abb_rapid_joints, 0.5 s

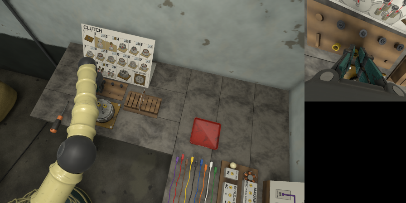R joints 118 14 44 72 -49 -67 -154, 907 -69 43, 0 0 -100, 20 -98 0, 14. Torso joints 479. Base. Camera 543 -581 1071, 37 17 -91, 41 -91 0
MoveAbsJ [117.8,14.0,43.8,72.1,-49.2,-66.8,-153.6], vmax, fine, tool0;
g_MoveTo 13.6;
Set_torso [479.5];
Set_base [0.0,0.0,0.0];

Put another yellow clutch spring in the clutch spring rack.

MoveAbsJ [117.7,14.0,43.8,72.0,-49.2,-66.7,-153.6], vmax, fine, tool0;
g_MoveTo 23.7;
